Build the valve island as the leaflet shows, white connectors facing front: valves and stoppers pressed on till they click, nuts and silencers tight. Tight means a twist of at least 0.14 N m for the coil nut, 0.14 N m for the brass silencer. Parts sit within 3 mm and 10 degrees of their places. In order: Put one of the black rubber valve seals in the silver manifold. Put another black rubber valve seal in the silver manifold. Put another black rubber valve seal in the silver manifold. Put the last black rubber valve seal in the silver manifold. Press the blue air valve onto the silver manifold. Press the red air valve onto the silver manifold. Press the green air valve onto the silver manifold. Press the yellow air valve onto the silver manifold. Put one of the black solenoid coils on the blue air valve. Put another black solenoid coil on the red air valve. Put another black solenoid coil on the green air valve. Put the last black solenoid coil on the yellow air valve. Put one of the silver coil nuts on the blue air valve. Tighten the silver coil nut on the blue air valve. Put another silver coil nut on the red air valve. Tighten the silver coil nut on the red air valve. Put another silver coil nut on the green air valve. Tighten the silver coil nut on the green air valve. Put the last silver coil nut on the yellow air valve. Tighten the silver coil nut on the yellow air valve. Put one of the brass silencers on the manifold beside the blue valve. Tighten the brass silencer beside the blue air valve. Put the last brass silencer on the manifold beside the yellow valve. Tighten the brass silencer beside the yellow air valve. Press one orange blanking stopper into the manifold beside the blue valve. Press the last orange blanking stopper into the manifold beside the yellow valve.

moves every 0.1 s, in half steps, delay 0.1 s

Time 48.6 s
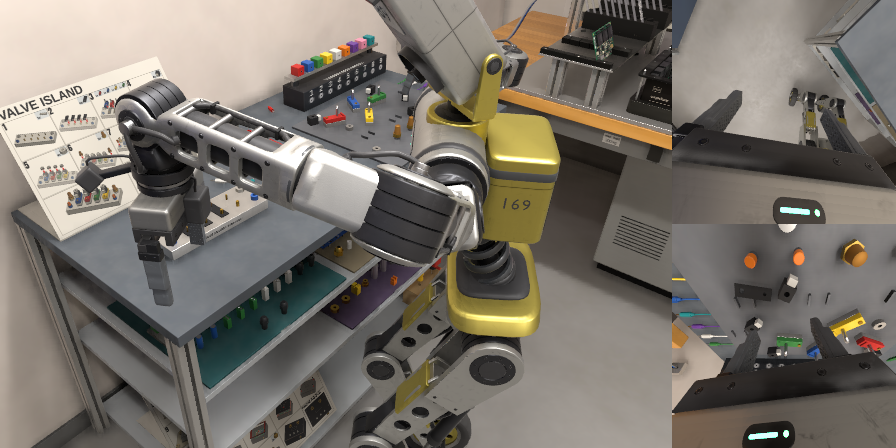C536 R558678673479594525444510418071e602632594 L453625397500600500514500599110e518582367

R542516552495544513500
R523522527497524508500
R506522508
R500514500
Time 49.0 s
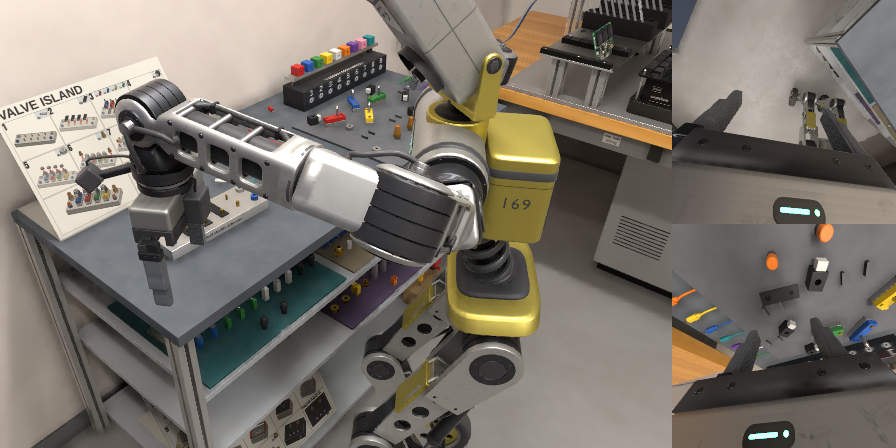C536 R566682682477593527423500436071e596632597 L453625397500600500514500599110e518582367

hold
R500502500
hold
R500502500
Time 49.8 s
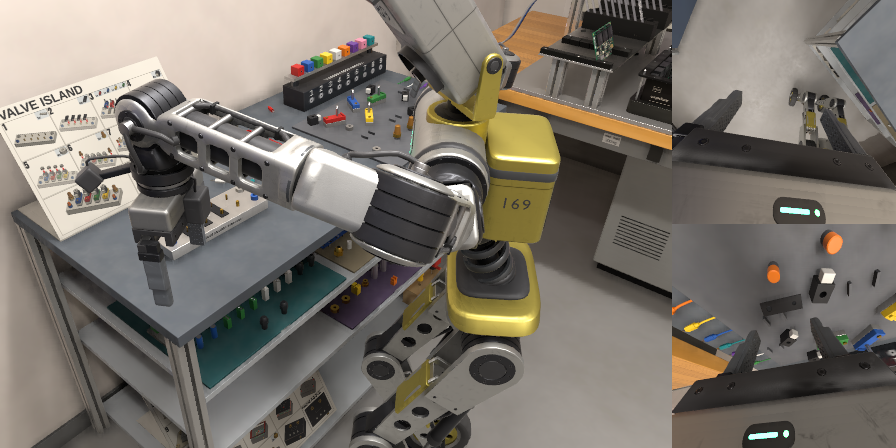C536 R566688681477593530423502437071e598634596 L453625397500600500514500599110e518582367

R497554508
R497532508
R496512506
hold
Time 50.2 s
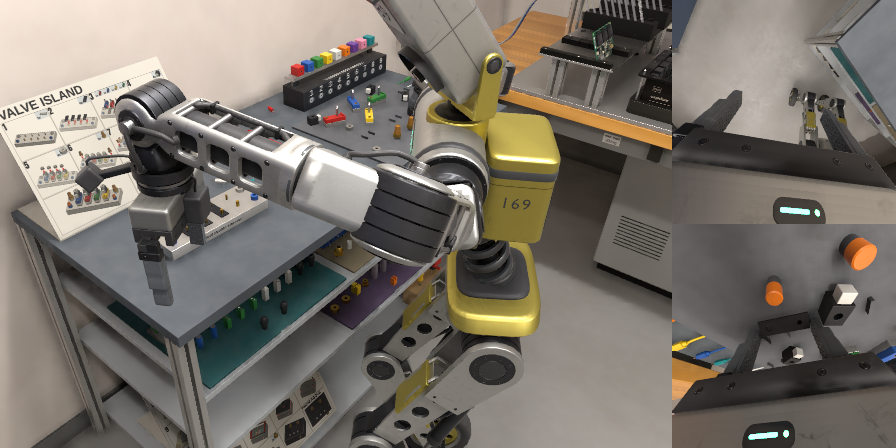C536 R566698683478592531422503437071e596639596 L453625397500600500514500599110e518582367

R500502500
hold
R500502500500500500488
hold
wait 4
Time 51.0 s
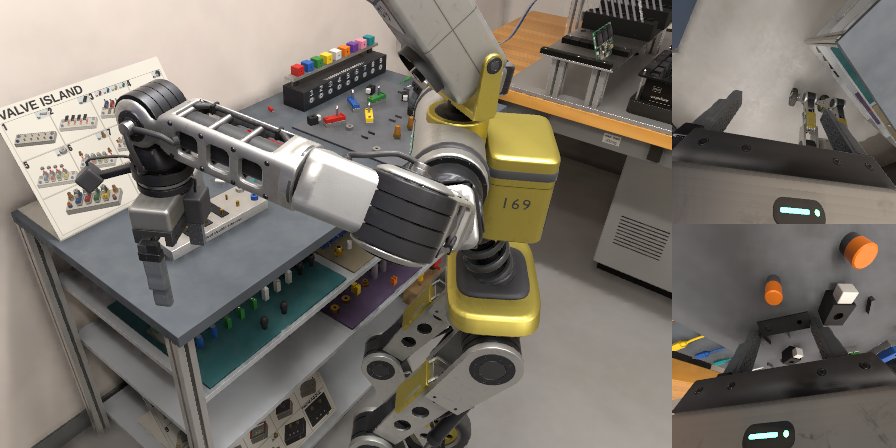C536 R566698683478592532422503437066e596639596 L453625397500600500514500599110e518582367

hold
hold
R498502501501498502494
hold
R498502501500500500500
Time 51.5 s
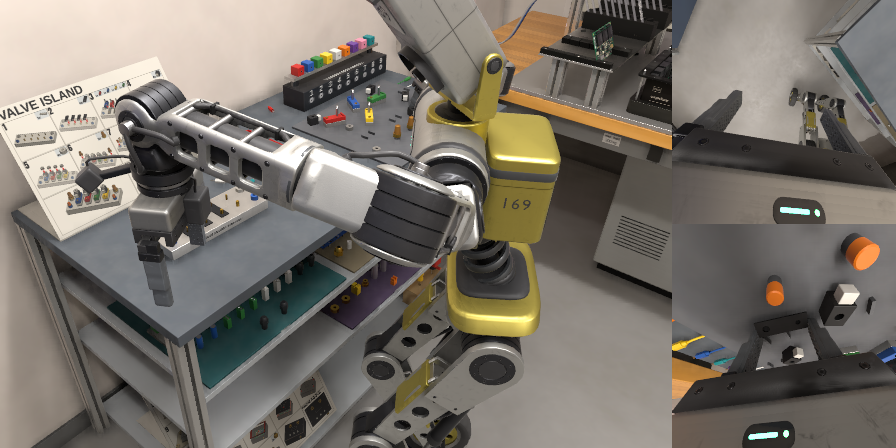C536 R566698683477592532422503437063e596639596 L453625397500600500514500599110e518582367

hold
hold
R500480500
R497456499500498500500
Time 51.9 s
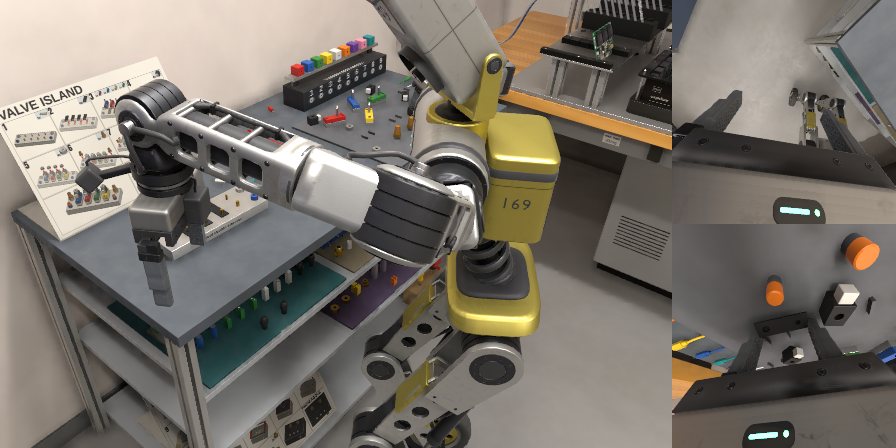C536 R566698683477592532422503437063e596639596 L453625397500600500514500599110e518582367

R494428492501492497500
R483414481503482492500e517474495
R461438456506460484500e526482484
R440474432511438476500e529492481
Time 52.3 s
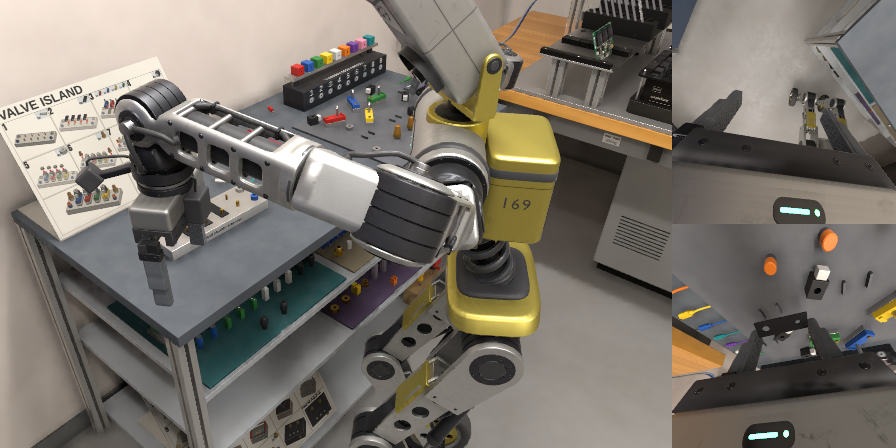C536 R561681678478593531434509425063e601633594 L453625397500600500514500599110e518582367

R429494422512426471500
R426502419511424469500
R428506418510422472500
R428504418510422472500e502492499
